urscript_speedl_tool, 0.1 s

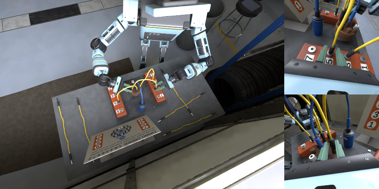R -29 925 369, 94 25 -22, -23 0 -97, 23. L 172 964 404, -81 50 -32, -36 0 93, 28. Base. Camera 1071, 5 94 34, 100 -6 0

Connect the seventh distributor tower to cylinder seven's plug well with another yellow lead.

speedl(in_tool([0.024, -0.142, -0.077, 0.00, -0.60, 0.33]), a=5) # right
rq_move(203) # right
speedl(in_tool([-0.040, -0.074, -0.133, -0.06, -0.49, 0.45]), a=5) # left
rq_move(189) # left
set_base([0.000, 0.000, 0.00])
